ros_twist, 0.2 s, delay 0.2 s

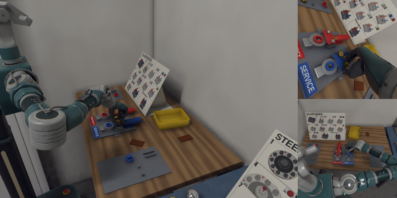R 415 -254 943, -1 -3 -100, 92 39 -2, 22, tips 15 28 124, 24 66 125, 6 65 125, -10 40 63, -21 40 56. Base. Camera 51 -1087 1530, 49 74 -46, 83 -56 -1

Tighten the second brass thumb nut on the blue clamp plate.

twist: {linear: {x: 0.001, y: -0.002, z: 0.001}, angular: {x: 0.02, y: 0.02, z: 1.54}}
gripper: {position: 0.022}
thumb: {thumb_x: 0.000, thumb_y: 0.000, thumb_z: 0.000}
index: {index_x: 0.000, index_y: 0.000, index_z: 0.000}
middle: {middle_x: 0.000, middle_y: 0.000, middle_z: 0.000}
ring: {ring_x: 0.000, ring_y: 0.001, ring_z: 0.007}
little: {little_x: -0.001, little_y: 0.000, little_z: 0.008}
cmd_vel: {linear: {x: 0.000, y: 0.000}, angular: {z: 0.00}}
